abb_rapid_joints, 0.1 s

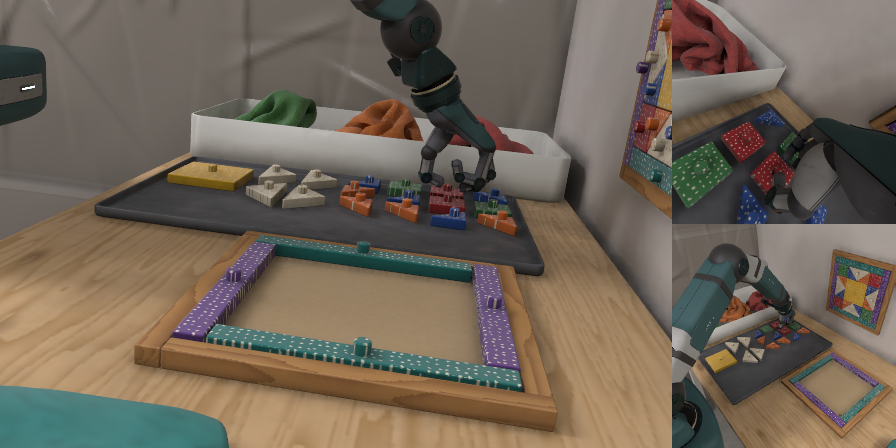R joints -23 52 81 15 16, 671 282 822, -13 12 -98, 98 17 -11, 11, tips 17 28 106, 17 66 108, 6 43 74. Torso joints 591. Base. Camera 586 -661 1033, -7 96 -28, 99 10 9
MoveAbsJ [-22.8,52.2,81.2,15.1,15.8], vmax, fine, tool0;
g_MoveTo 11.2;
Set_thumb [17.5,28.2,106.3];
Set_index [17.5,65.8,108.0];
Set_middle [6.3,43.2,74.3];
Set_torso [590.9];
Set_base [0.0,0.0,0.0];

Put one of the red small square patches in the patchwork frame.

MoveAbsJ [-22.6,53.5,80.9,13.9,15.7], vmax, fine, tool0;
g_MoveTo 10.8;
Set_index [17.4,65.3,107.9];
Set_middle [6.3,43.3,73.7];
Set_base [-0.1,0.0,0.0];
